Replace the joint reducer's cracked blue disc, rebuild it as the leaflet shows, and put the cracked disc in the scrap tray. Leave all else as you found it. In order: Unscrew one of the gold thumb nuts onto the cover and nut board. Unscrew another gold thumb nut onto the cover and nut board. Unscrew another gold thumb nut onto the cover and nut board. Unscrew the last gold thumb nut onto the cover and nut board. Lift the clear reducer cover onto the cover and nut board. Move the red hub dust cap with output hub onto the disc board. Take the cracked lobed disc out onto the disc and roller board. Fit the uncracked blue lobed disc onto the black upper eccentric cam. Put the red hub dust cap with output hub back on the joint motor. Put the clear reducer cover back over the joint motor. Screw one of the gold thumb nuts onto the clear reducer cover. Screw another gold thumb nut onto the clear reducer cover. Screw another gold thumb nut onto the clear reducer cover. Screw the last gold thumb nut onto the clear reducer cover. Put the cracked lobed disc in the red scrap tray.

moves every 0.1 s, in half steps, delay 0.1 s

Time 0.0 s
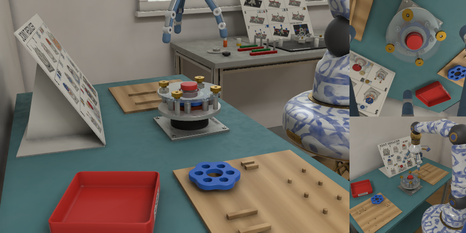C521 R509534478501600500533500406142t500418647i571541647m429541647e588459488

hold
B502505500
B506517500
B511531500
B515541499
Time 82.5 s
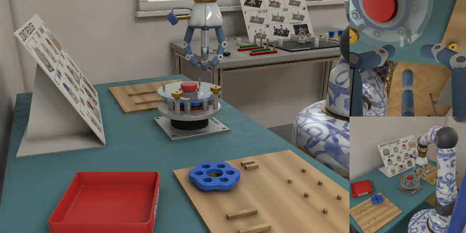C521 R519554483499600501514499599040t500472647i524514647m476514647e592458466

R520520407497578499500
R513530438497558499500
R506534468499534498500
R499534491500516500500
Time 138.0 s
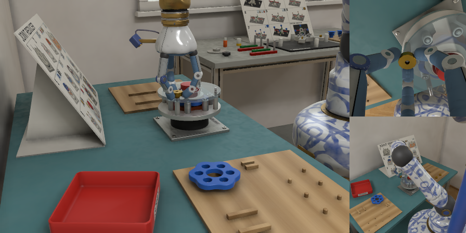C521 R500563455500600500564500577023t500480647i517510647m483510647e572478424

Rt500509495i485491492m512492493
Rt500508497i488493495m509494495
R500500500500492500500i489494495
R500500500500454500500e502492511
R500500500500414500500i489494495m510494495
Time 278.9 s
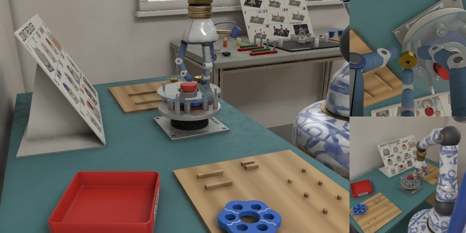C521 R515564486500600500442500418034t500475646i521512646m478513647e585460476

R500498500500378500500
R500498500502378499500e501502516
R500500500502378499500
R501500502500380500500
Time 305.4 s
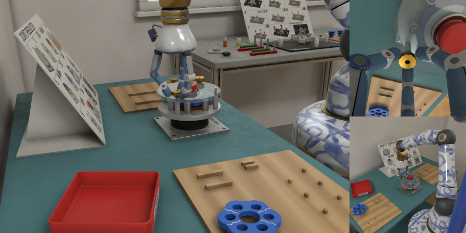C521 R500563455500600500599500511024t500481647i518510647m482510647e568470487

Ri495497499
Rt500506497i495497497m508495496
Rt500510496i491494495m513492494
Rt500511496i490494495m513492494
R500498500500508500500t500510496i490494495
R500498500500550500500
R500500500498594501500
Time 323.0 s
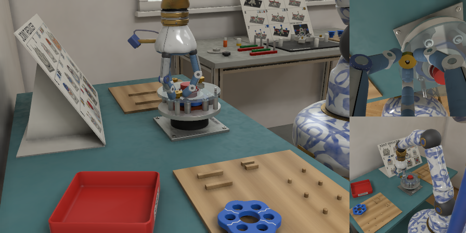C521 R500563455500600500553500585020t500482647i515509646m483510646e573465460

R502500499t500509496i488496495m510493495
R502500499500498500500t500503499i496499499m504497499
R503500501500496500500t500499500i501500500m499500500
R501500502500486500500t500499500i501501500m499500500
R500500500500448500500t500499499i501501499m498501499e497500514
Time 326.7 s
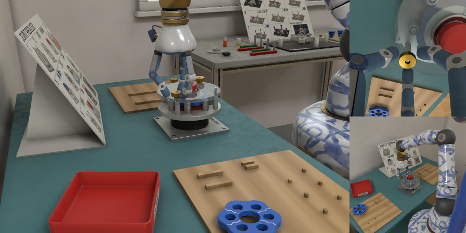C521 R500563455500600500599500511028t500479647i519511646m480511646e569470486

Rt500506500i496497500m504498500
Rt500501499i496497500m499500500
Rt500502499i499499500m501499500
Rt500507497i494497497m507495497
Rt500511495i490494494m512493494
hold
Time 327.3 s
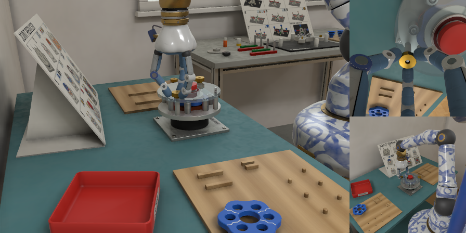C521 R500563455500600500599500511021t500482647i515509646m483510646e569470486

R500500500500508500500t500510496
R500500500500550500500m510493495
R502498499500594500500
R502498499500614500500i489495495m510491495
R500500500498618501500t500511495i487495494m512490494
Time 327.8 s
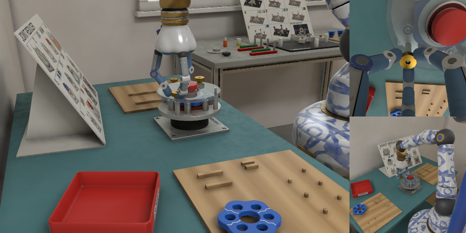C521 R500563455500600500597500475021t500483647i516508646m483511646e569468483

R500500500498620501500t500513494i486494493m513490493
R500498500499620498500i485493492m513489492
R499498498499622498500
R499500498500620500500
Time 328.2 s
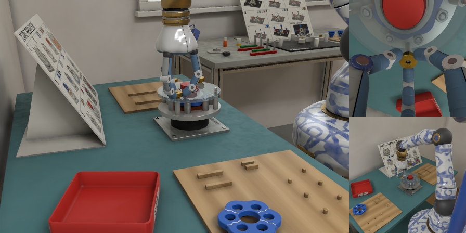C521 R500563455500600500541500409020t500483647i515509646m483511646e571466477

R499500498500620500500e502496485
R497498499500620500500
R497498499498620501500
R498498501498620501500
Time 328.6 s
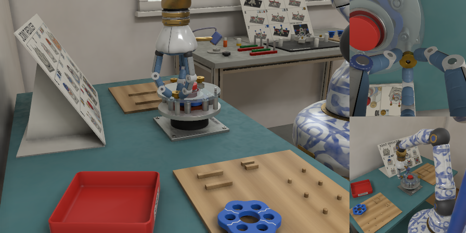C521 R501563455500600500455500411020t500483647i515509646m483510646e572465473

R498500501498620501500
R498500501500622500500m514492493
R498498501500620500500
R497498502500620500500
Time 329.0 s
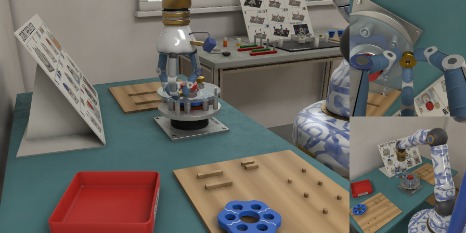C521 R501563454500600500402500480020t500483647i515509646m483510646e572465469

R498498501498622501500
R499500503498622501500
R499500503500620500500
R499498503500620500500
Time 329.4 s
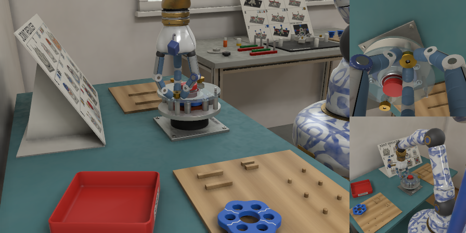C521 R500563454500600500423500564020t500483647i515509646m484510646e573465465

R499498503500622500500
R499500503500620500500m513489493e500500493
R501500502500620500500
R501498502500614500500i483496492m511487492
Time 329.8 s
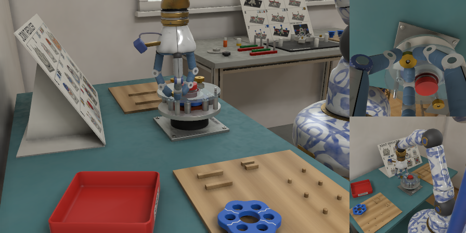C521 R500563454500600500501500600020t500483647i517506646m485512646e573465462

R501498502500570500500
R501500502500526500500t500509496i486502495m505489495
Ri485502495m505488496
Rt500511495i483501494m507487495
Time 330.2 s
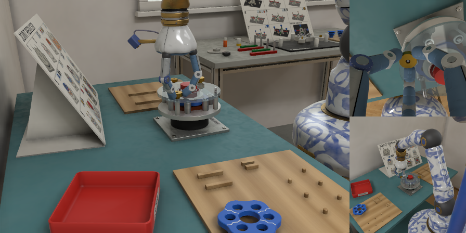C521 R500563454500600500553500585020t500483647i517505646m485512646e573465460

R501498502500500500500t500509496i487500495m506490496
Rt500503499i496499499m503497499
R501498502t500499500i501499500m500501500
Rt500499500i502499500m499501500
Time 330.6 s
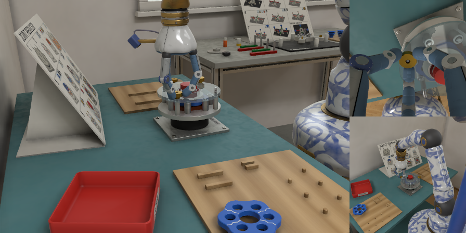C521 R500563455500600500553500585021t500482647i517507646m484512646e573465460

R500498500t500499499i502501499m498501499
Rt500498499i502501499m498501499
Rt500494499i504503500m495503500
Rt500492500i505505501m493503501
R500490500i504506501m495501501
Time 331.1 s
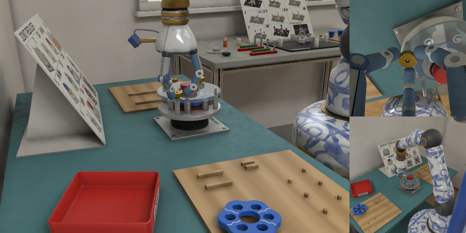C521 R500563455500600500553500585028t500478646i520507646m482513646e573465460

R500474500
R502464518500494500500m498499500
R503460547500484500500
R502468579500468500500i500501500
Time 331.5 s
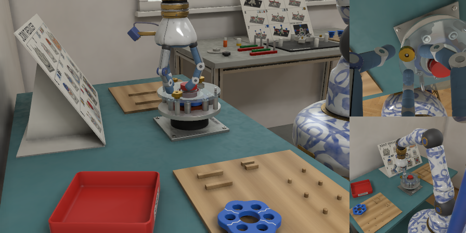C521 R500558456500600500551500586039t500472647i524513647m477514646e575464461

R503484604500452500500
R505498619502442499500
R506502623502438499500
R504502624502436499500
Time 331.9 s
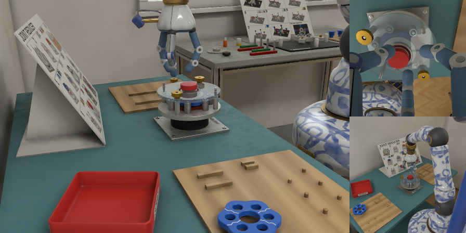C521 R501554476500600500521500598040t500472647i524514647m476514646e577463467

R505506622502436499500
R505514619503436501500
R504524617501436502500
R503534616501436502500
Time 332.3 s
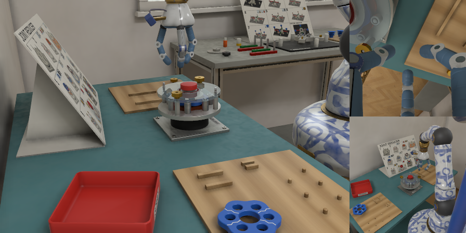C521 R502556503501600500474500597040t500472647i524514647m476514646e573465476

R505542615502436499500
R504548613503436501500
R504550610503436501500
R504548606503436501500e483540572
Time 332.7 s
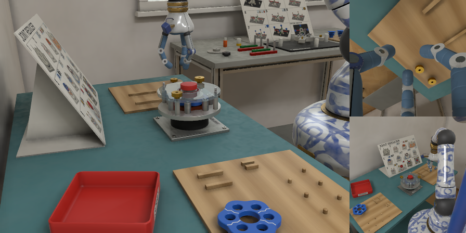C521 R503564527500600499433501574040t500472647i524514647m476514646e567471488

R503546592501438502500
R504540571501446502500
R501534544503460501500
R500522519503478501500
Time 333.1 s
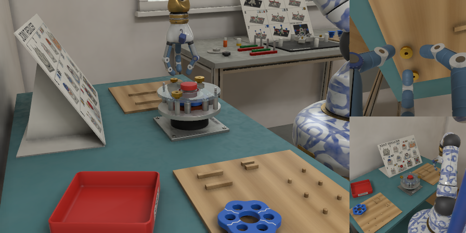C521 R504574547500600499407500538040t500472647i524514647m476514646e564480503

R500512507
R501502502500498500500
hold
hold
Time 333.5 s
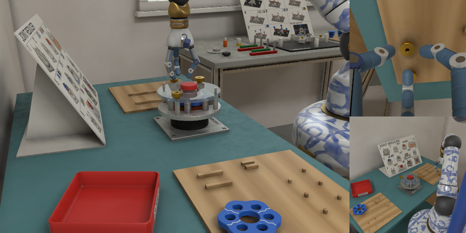C521 R504578550500600500404500528040t500472647i524514647m476514646e563482505

R501512497
R502524496
R502526496
R502522499
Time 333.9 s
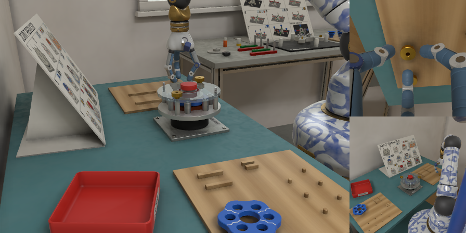C521 R504581549500600500404500528040t500472647i524514647m476514646e563482505

R500520500
R500516500
R500510500
hold
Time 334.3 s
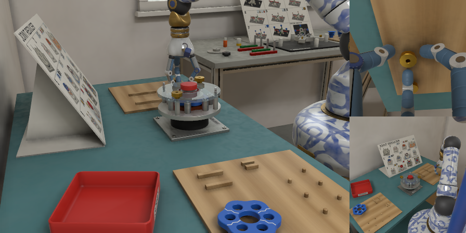C521 R504585549500600500404500528040t500472647i524514647m476514646e561484506

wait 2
Rt500505500i495497500m504498500
hold
Rt500505500
Rt500505500i495497500m504498500
